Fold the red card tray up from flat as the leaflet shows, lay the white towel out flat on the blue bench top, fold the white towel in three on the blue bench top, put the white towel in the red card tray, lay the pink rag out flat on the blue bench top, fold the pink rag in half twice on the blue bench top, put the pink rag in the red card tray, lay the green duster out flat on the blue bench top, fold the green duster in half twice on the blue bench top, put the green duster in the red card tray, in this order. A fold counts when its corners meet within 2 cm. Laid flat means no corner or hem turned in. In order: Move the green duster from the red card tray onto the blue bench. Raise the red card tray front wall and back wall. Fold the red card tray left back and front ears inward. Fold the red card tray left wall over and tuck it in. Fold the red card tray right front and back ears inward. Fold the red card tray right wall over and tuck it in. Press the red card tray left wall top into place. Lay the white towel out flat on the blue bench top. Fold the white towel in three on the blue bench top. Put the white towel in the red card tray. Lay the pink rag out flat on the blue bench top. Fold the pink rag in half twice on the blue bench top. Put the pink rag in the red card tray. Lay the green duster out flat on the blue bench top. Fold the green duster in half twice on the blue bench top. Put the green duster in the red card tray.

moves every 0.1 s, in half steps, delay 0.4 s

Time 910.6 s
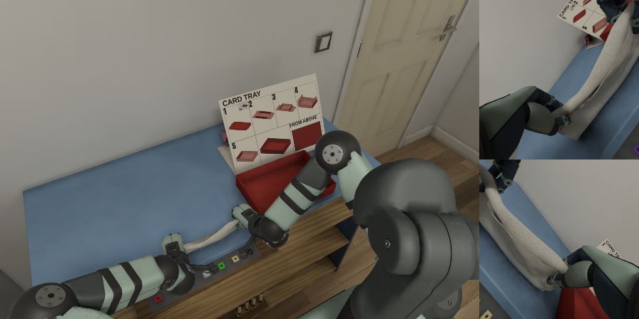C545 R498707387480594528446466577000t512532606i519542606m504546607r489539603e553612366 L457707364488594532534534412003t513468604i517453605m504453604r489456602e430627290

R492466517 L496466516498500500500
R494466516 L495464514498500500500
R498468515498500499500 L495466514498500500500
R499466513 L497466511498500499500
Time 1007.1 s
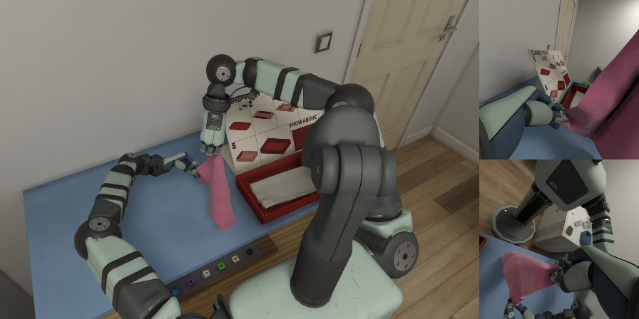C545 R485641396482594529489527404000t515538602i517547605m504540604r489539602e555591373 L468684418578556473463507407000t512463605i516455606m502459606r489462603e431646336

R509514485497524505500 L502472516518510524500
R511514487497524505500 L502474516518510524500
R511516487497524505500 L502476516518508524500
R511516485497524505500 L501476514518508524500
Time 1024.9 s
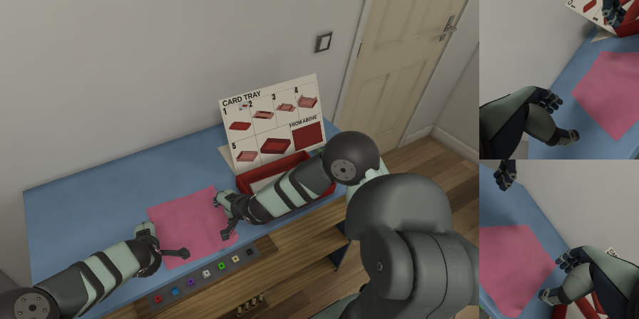C545 R489695388488598516443480580052t513507605i518572605m503572605r490572602e548595345 L442695363493598519536520409052t512493604i518429605m503428605r489428602e435606282

hold
hold
hold
R511518501495500497500t500502500i500497500m500498500r500498500 L508506498502500501500r500501500
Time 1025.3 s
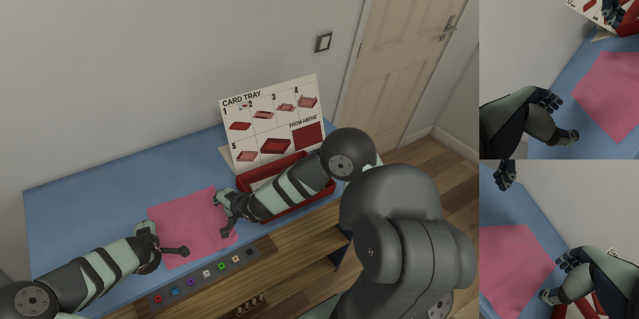C545 R489693386488598517443479580052t513507605i518572605m503572605r490572602e548595345 L443694361493598520536521409052t512493604i518429605m503428605r489428602e435606281

R516540506492502494500t500505500r500494500 L514516497504500501500t500499500i500501500m500501500
R517550510490502494500t501518498i500490499m500495499 L515522500504500501500
R516554513490502492500t500502500i500498500m500498500r500499500 L514522505m501500500r500501500
R516554513490502492500t500501500i500496500m500495500r500498500 L513520503503502503500m500501500
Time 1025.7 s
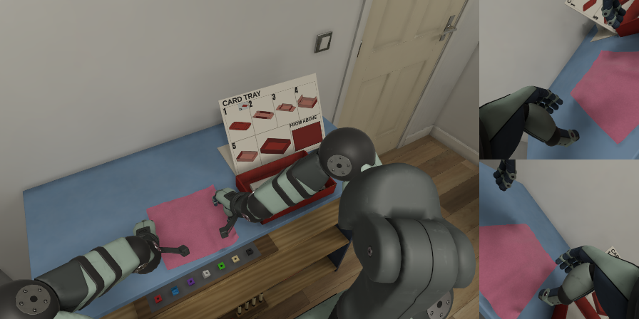C545 R489695387488598516443480580052t513507605i518571605m503572605r490572602e548596346 L443695362493598520536521409052t512493604i518429605m503428605r489428602e434606282

R517554512490502492500t499499501i500496501m500496501r500495500 L515516500505502503500t500499500i500501500r500501500
R517552508490502494500t500503500m500495500 L514516499504500501500r500501500
R516550506490502494500t500504500i500496500m500495500r500495500 L513518501504500501500t500498500i500501500m500501500r500502500
R509542502t500503500m500498500r500497500 L513520503505500503500m500501500
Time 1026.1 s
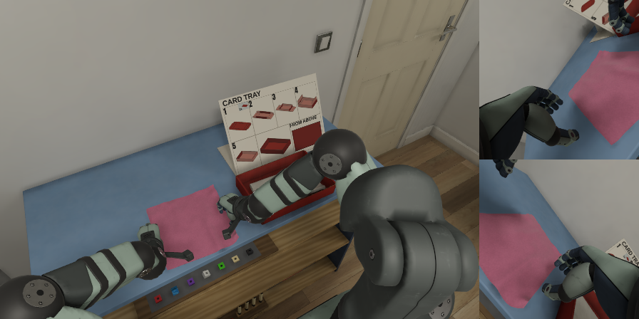C545 R492706389494599509443490582037t513516604i518565605m503568605r490568602e545603353 L445700363492597522535524410050t512492604i518429605m504429605r489429602e434609286

R504534499498500499500t501514497i500491498m500496499 L513518503505500503500i500501500m500502500
R501530498t500501500i500499500m500498500 L513518501504502501500t500496500i500503500m500501500
R500528498i500501500 L515520500504502501500t500499500i500501500m500501500
R501518498
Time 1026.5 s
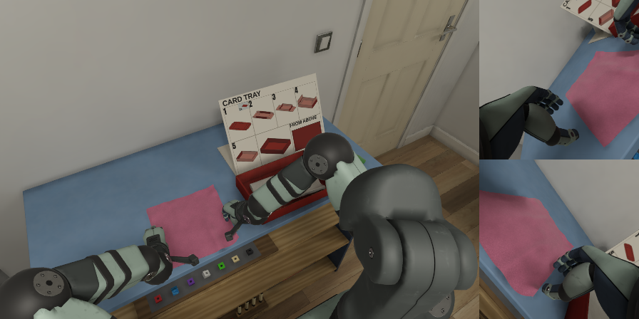C545 R496718391499600501444499583031t513517605i518561605m503562605r490562602e543610358 L447704363491596526535527410048t512491604i518430605m503430605r489430602e434612290

R503508497
R503506497i500501500 L504498499
R503506497t500499500i500501500m500501500
R504506499
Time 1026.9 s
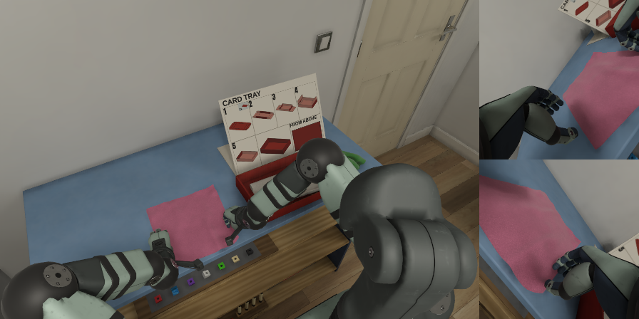C545 R495725391500600501444499583026t513521604i518559605m503560605r490561602e541615360 L450709364490595529534530411045t512489604i518432605m503431605r489431602e434615293

R504506499t500498500i500502500m500502500r499502500
R503504497t500498500m500502500
R505504495t500497500i500502500
Rt500495500i500502500m500502500r500502500
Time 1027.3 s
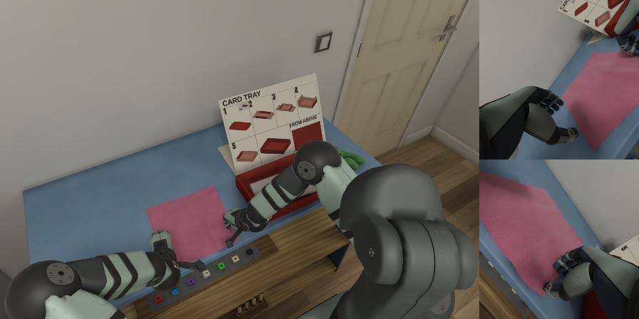C545 R496726391500600501444499583029t513519605i518560605m503560605r490561602e541616360 L450708364490595529534531411045t512489604i518432605m503431605r489431602e434615293

R505504495
R507504496t500492500i500503500m500504500r500503500
R509504496i500501500m500503500r500502500
R507504494t500491500i500503500m500505500r500504500
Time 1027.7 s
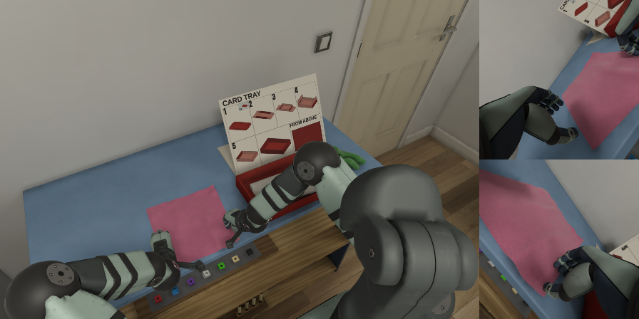C545 R496726390499600501444499583031t513518604i518562605m503562605r489563602e541616360 L450708364490595529534531411045t512489604i518432605m503431605r489431602e434615293

R505502495i500502500r500502500
R505502495t500490500i500505500m500506500r500504500
R505504495t501493501r500501500
R505504495t501491501i500506501m500507501r500503500
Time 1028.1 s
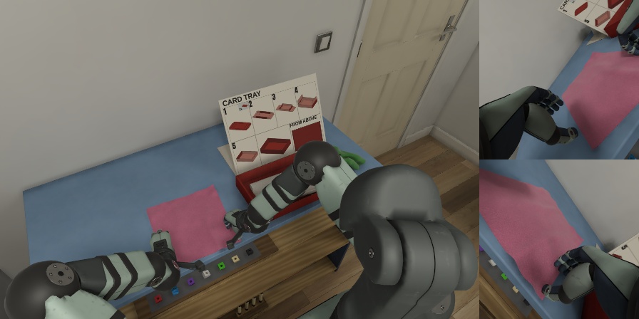C545 R496727390499600501444499583038t512514604i518564605m503565605r489566602e541616360 L450708364490595529534530411045t512489604i518432605m503431605r489431602e434615293

R506504492i500506501
Ri500502500m500501500
R505502495t500498500
R503492497t501514499i500493499m500496499r500497500
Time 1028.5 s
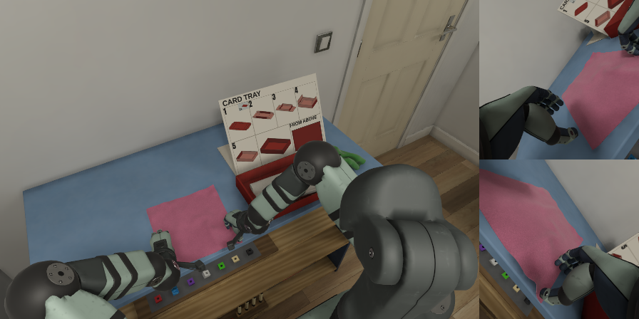C545 R497726390499600501444499583049t512508604i518569605m503571605r489568602e541615360 L450708364490595529534530411045t512489604i518432605m503431605r489431602e434615293

R503482497t502530495i499485499m500492499
R503474497t503540488i499479496m500488498r500497500
R503470497500500502500t499492500i500504500m500501501r500502500
R499470496508500506500
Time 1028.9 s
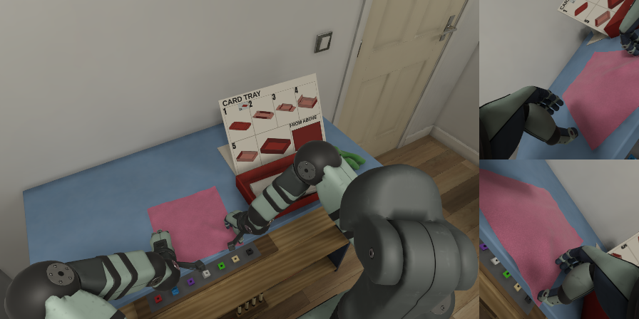C545 R497726389500600501444499583051t513507605i518570605m503571605r489570602e541615360 L450709364490595529534530411045t512489604i518432605m503431605r489431602e434615293

R496470493513500509500t498481505i501507502m500500501r500495500
R494472493515498511500t499492501i500502500m500499500r500497500
R492472494517498512500t500497500i500500501m500499500r500499500
R496472493517500512500t500495500i500504500m500504500r500504500
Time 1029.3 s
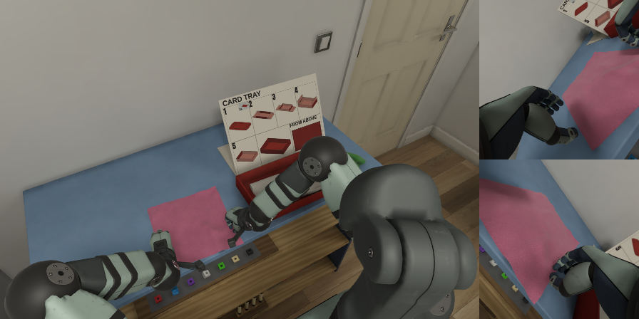C545 R497720389498600503444496583031t513521603i517564605m503567605r489569602e543610358 L450708364490595529534530411045t512489604i518432605m503431605r489431602e434615293

R499472494517500512500t500499500i500501500m500501500r500501500e499496496
R499472494517498510500t500498500i500502499m500502500r500502500
R499474494515498511500i500501500e502500501
R499482496
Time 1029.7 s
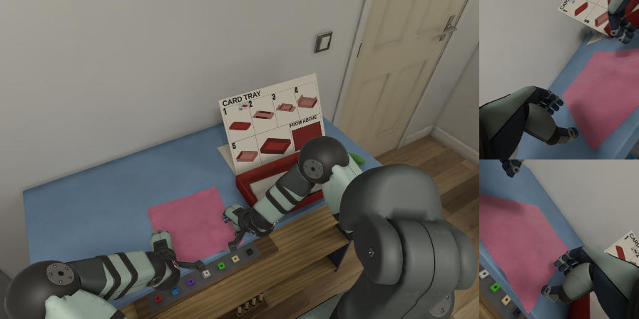C545 R495714388489598515445481581042t512512604i518567606m503566605r489567602e541607353 L450708364490595529534530411045t512489604i518432605m503431605r489431602e434615293

R501494498503500503500
hold
hold
hold
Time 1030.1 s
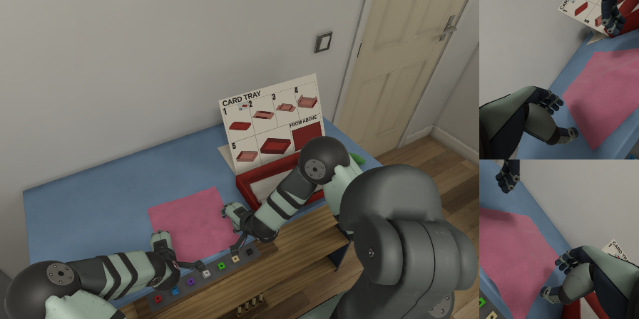C545 R494709387482595525445470578045t512511604i518569605m503568605r489569602e542607353 L450709364490595529534530411045t512489604i518432605m503431605r489431602e434615293

hold
R491504521 L502502500502500501500
R480510544500500498500 L500506500505500503500
R476512553 L500508500507500502500
R476512553 L502506500507500502500
R476508551498500500500 L503502497507500502500
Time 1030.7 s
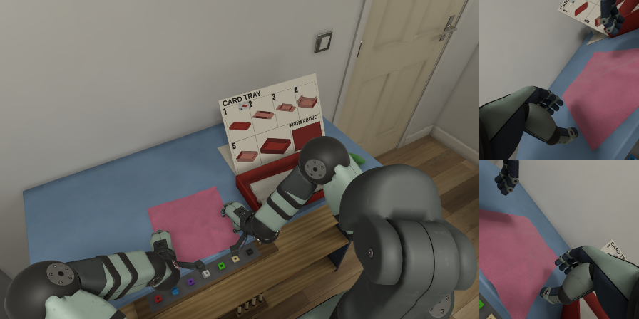C545 R494709388482595525445469578045t512510604i518569605m503568605r489569602e541608354 L450708364490595529534531411045t512489604i518432605m503431605r489431602e433616293

R476506553 L503502497507500502500
R476508551498500500500 L503504497507500502500
R475510550 L503506497507500502500
R476510551500500500500
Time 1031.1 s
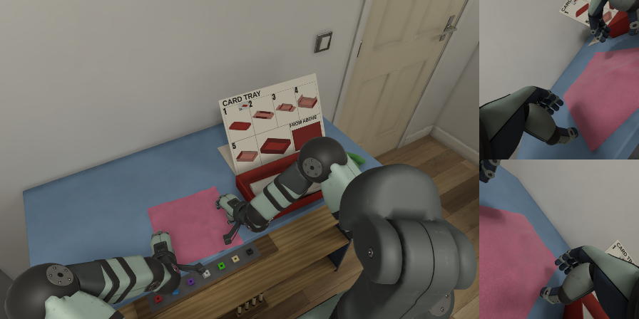C545 R488712399483595525445470578045t512510604i518569605m503568605r489569602e542612359 L449710364488593533533536413045t512489604i518432605m503431605r489431602e432618293

R476510551500500498500
R478512551
R481512546
R488516528
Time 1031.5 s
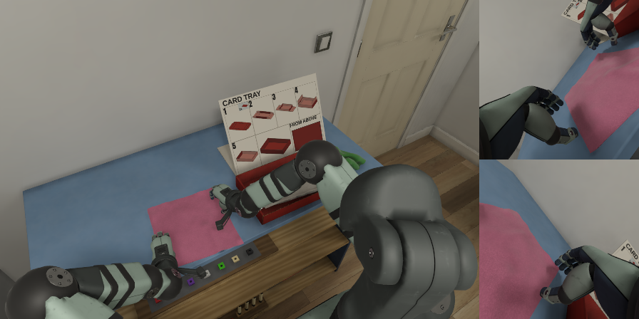C545 R482714411483596523445471579045t512510604i518569605m503568605r489569602e541619362 L450711364486592538532540414045t512489604i518432605m503431605r489431602e431621293

R498522509
R502524501
R502522501
R500518502
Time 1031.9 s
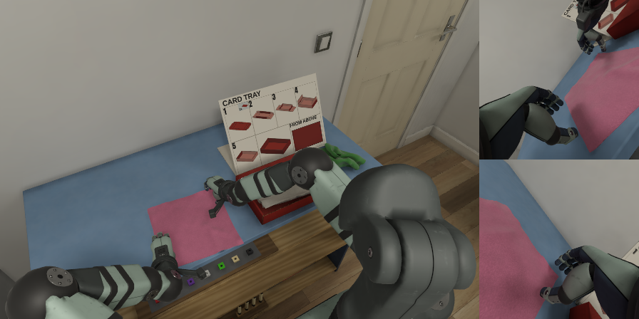C545 R477717422484596523445472579045t512510604i518569605m503568605r489569602e539627365 L450711364486592538532540414045t512489604i518432605m503431605r489431602e431621293

R500512502
R502510500498500500500
R502508501
R501504506
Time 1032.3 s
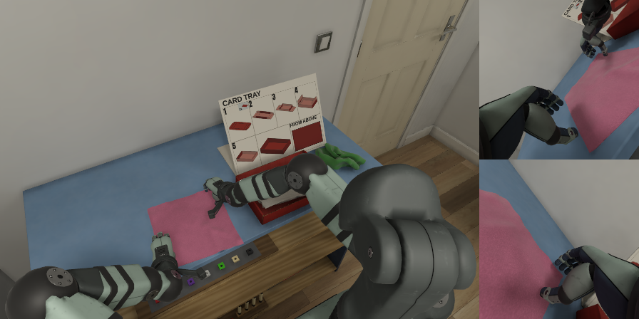C545 R476723423484596523445472579045t512510604i518569605m503568605r489569602e538631366 L450711364486592538532540414045t512489604i518432605m503431605r489431602e431621293

R500504508
R498504509
R498504509
R498502507
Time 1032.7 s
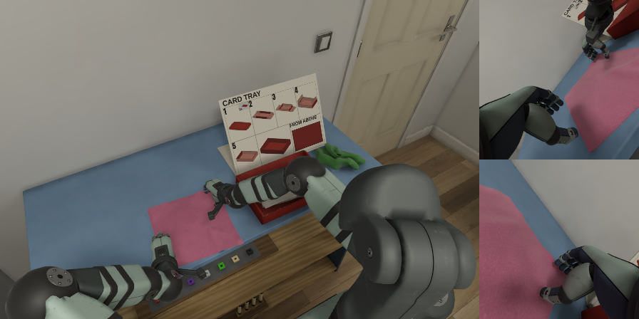C545 R476724423484596522445472579045t512510604i518569605m503568605r489569602e538633366 L450711364486592538532540414045t512489604i518432605m503431605r489431602e431621293

R500500506
R501490504
R502478501t500500501
R502470500
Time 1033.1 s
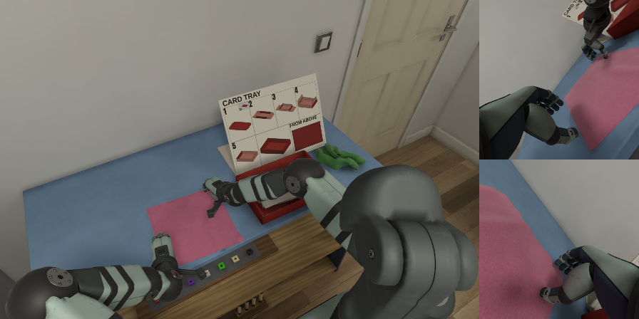C545 R475724426484596522445473579045t513510604i518569605m503568605r489569602e538635367 L450711364486592538532540414045t512489604i518432605m503431605r489431602e431621293

R505472495
R515476471502500501500
R526484448505500503500t500500499
R530486439505500505500
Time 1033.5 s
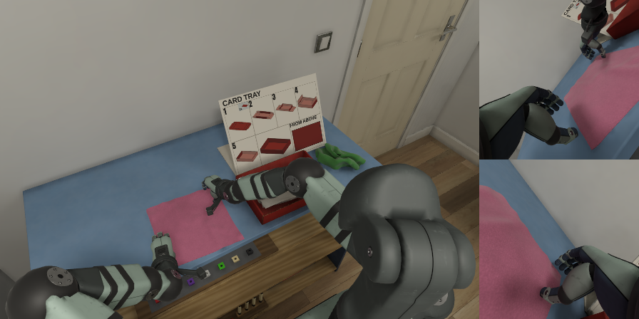C545 R475722427484596522445473579046t512510605i518569605m503568605r489569602e539632366 L450711364486592538532540414045t512489604i518432605m503431605r489431602e431621293

R530486441505500505500
R531486443505500503500
R533488442505500503500
R535488444505500503500
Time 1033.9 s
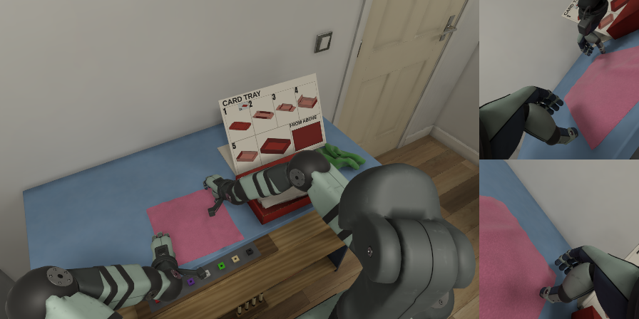C545 R478717419482595524445470578045t512510605i518569605m503568605r489569602e540624364 L450711364486592538532540414045t512489604i518432605m503431605r489431602e431621293

R535486444505500503500
R535486442505500503500
R534488440505500503500
R534490438505500503500
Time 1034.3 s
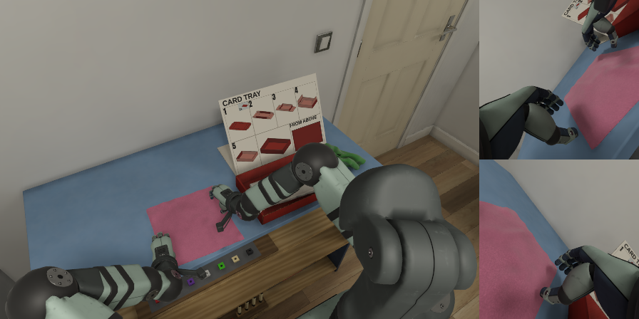C545 R485715407480594528446465577046t512510604i518569605m503568605r489569602e541617361 L450711364486592538532540414045t512489604i518432605m503431605r489431602e431621293

R529490443505502503500
R520494464
hold
hold
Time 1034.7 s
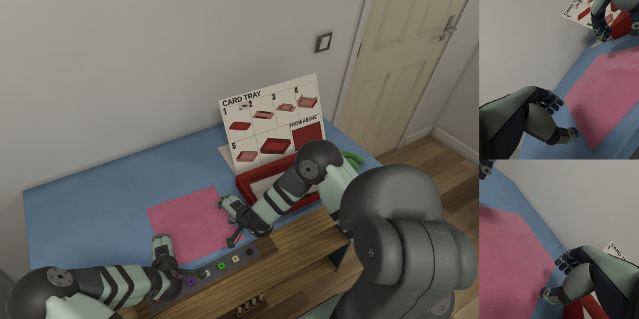C545 R492712394477592532447461575046t512510604i518569605m503568605r489569602e540613357 L450711364486592538532540414045t512489604i518432605m503431605r489431602e431621293

hold
hold
hold
Re518508524
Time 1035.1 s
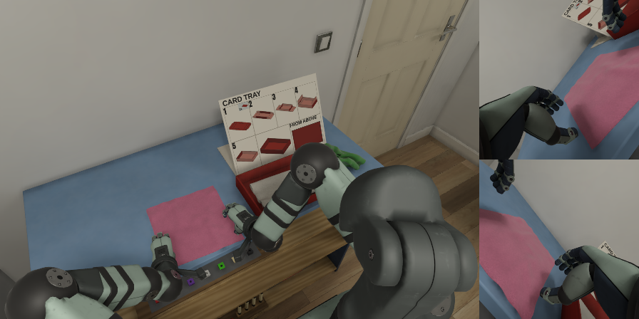C545 R495711388477591534448459575046t512510604i518569605m503568605r489569602e538613355 L450711364486592538532540414045t512489604i518432605m503431605r489431602e431621293

Re537520550
Re548530560
Re550536560
Re551542555
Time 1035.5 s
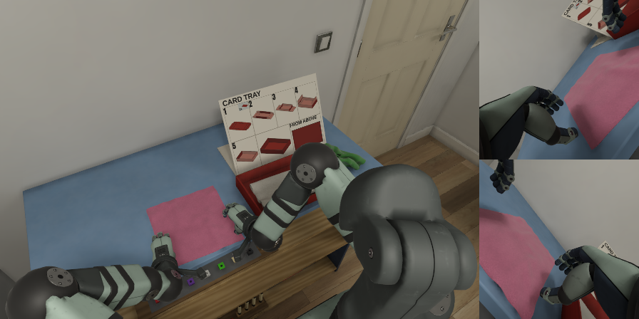C545 R495711388477591533448459575046t512510604i518569605m503568605r489569602e540613357 L450711364486592538532540414045t512489604i518432605m503431605r489431602e431621293

Re550546549
Re548548544
Re532532527
Re526528522
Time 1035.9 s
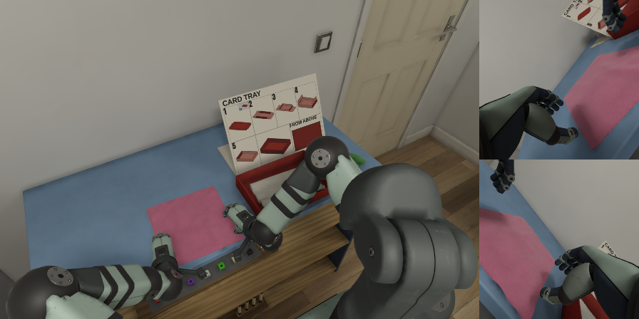C545 R495711388477591533448460575046t512510604i518569605m503568605r489569602e550621370 L450711364486592538532540414045t512489604i518432605m503431605r489431602e431621294

hold
hold
hold
R510512491500496502500t500501500r500499500 L506512492502498501500t500501500i500499500m500499500
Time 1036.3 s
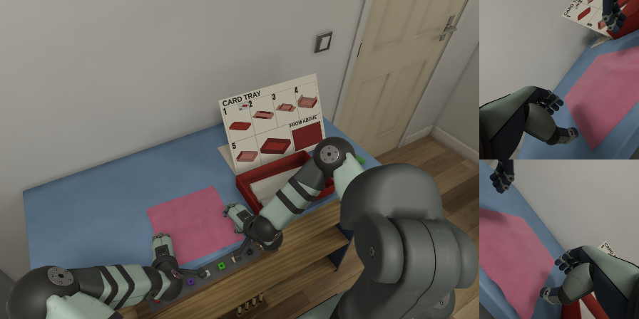C545 R495711388477591533448459575046t512510604i518569605m503568605r489569602e556627375 L450711364486592538532540414045t512489604i518432605m503431605r489431602e431621294

R517524485503494503500t500502500i500498500m500499500r500498500 L513526484502496501500t500502500r500499500
R520530483503494503500t500504500 L515534484502496501500
R520530483502494501500t501510500i500495500m500497500r500498500 L515534486502498501500i500499500m500499500
R518530483502496501500t500501500i500499500m500499500 L515532484505498503500i500499500m500499500r500499500
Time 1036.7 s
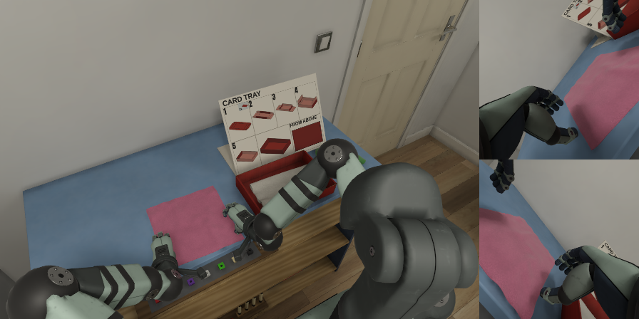C545 R495712388476591533447459574046t512510604i518569605m503568605r489569602e557629376 L450712363486591538533541415045t512489604i518431605m503431605r489431602e431622294

R518530483503494503500t500506500i500495500m500497500r500498500 L516530482505496503500t500501500
R520532483503494503500t500497500i500500499m500499500 L516530482502496501500t500502500i500498500m500499500r500499500
R519530485502496501500t500498500i500500499 L515528484502496501500m500499500
R512526489i500502500 L509524487
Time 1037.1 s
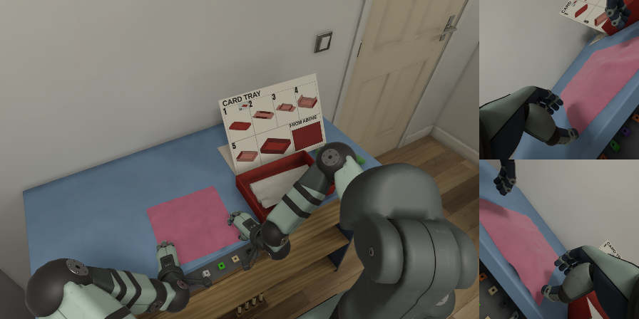C545 R499719385473590534445457571036t513517604i518565606m503566605r489567602e557633377 L453720360484590540534543417048t512491604i518430605m503430605r489430602e434627303

R503518495 L504518493502500500500
R501514496 L500514498
R501512498 L500516498
R501514496 L499516496
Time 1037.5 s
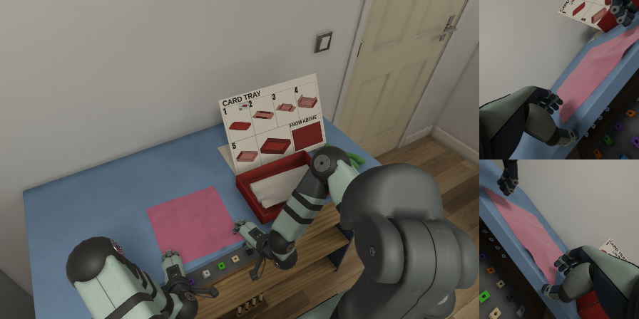C545 R502726383471589535443455569038t513514604i518565605m503565605r489565602e553635376 L455726357482589541536545418051t512493604i518429605m503429605r489429602e443630314

R499514494 L500514498
R502508491 L502508493
R505502488500498500500 L507504486
R507502488i500499500m500498500 L508502483
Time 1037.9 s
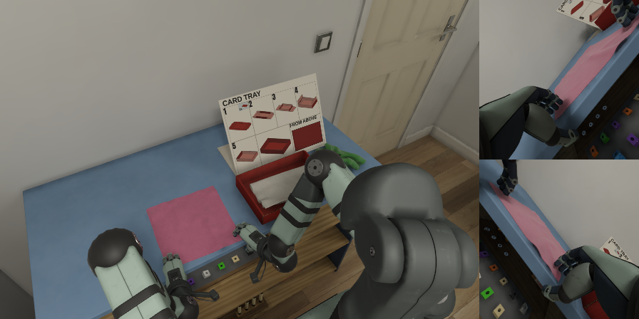C545 R502729382471589535443455569039t513514604i518565605m503565605r489565602e550637375 L455730357482589541536545418051t512493604i518429605m503429605r489429602e448633318

R507502488 L508500483
R507502488m500496500 L506500484i499501501m500503500
R507502488i500498500 L506502484m500503500
R507502488m501495500 L508502483i500501500m500504500
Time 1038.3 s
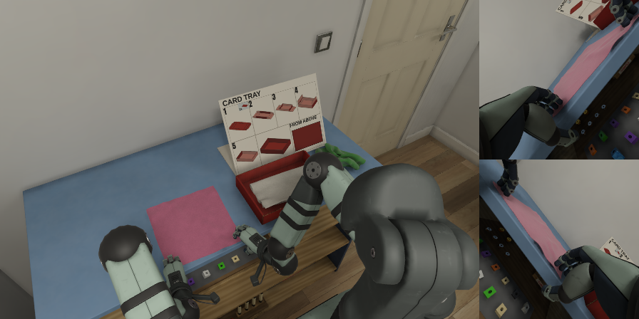C545 R503730381470589535443454568040t513514604i518566605m503568605r489565602e551638376 L456730356482589542536546419053t512493604i518428605m503426605r489429602e452633321

R507502486 L508502482i500502500
R507504486m501495499 L508502482i500503500
R505502486m500494499 L508502483i500502500m501504500
R505502486 L508502483m501505500
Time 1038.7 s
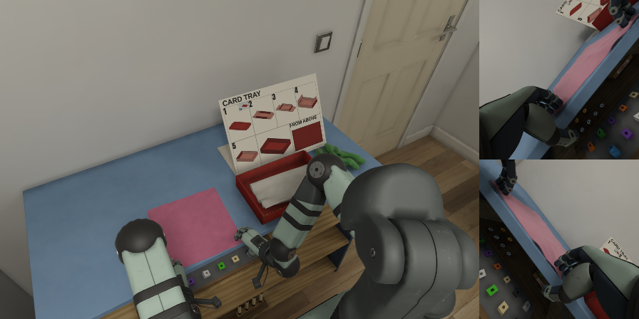C545 R504730380470589535443454568040t513514604i518565605m503567606r489565602e554641378 L457730353482589542536546419053t512493604i517427606m503427605r489429602e458633325

R505502488 L508502483
Rm500494499 Lm500505499
Li500502499
hold
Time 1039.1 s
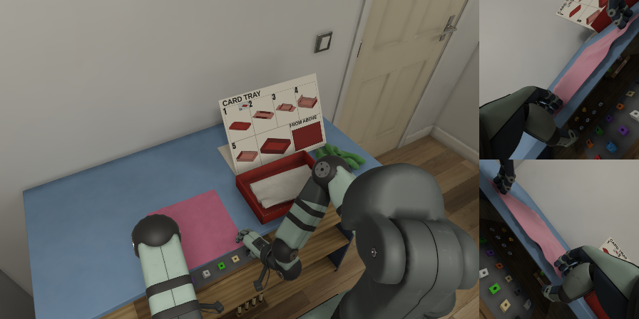C545 R505730378470589535443454568039t513514604i518565605m504566605r489565602e558645379 L459730350482589542536546419052t512493604i518428605m504428605r489429602e464634327

Li500502500
hold
L500502498t501496500i500504500m500501500r500503500
Rm500495500 L498500500t501495500i500503500r500506500
R499502496t500503500i500496500m500499500r500496500 L497498503t501490500i500506500m500502500
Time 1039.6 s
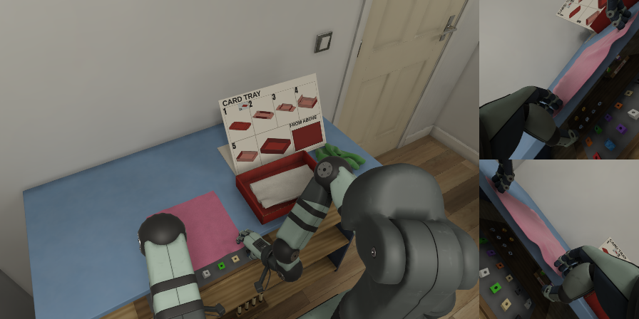C545 R505730377470589535443454568038t513514604i518565605m503565605r489565602e559646380 L460730349482589542536546419051t512493604i518430605m504429605r489429602e466634328

R498500499i500498500r500494500 L497496505t500498500i500503500r500501500
R496498501t500508499i500495499m500498500 L498496507t500496500i500505500m500505500r500503500
R497498503t500501500i500497500m500497500r500498500 L497494505t500497500i500505500m500508500r500505500
R495496503t500503500i500495500m500494500r500497500 L497494503t500493500i500507500m500511500r500509500
R495496503t500502500m500492500r500494500 L499494504t500490500i500509500m500511500r500506500
